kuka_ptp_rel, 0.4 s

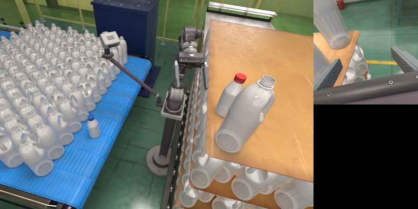R joints -7 -28 6 93 6 54 -3, 407 60 1427, 83 25 -49, 29 -96 1, 110. Camera 998 10 1862, -71 -10 -70, -23 97 9

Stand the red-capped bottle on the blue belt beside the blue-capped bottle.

PTP_REL {A1 -6.84, A2 -2.36, A3 3.94, A4 -1.59, A5 4.31, A6 4.01, A7 -1.71}
